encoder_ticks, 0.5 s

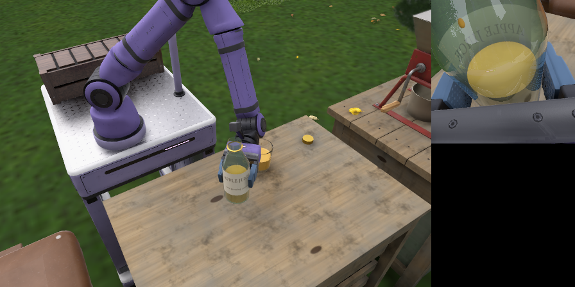R joints -57 41 -22 121 -84 66 -18, 749 113 175, 67 -72 -18, -74 -68 -3, 70. Camera 1242 -205 809, -67 35 -66, 50 87 -4
1396,2520,1795,3429,1091,2797,1839,70

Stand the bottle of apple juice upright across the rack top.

1483,2533,1738,3544,884,2733,1997,60
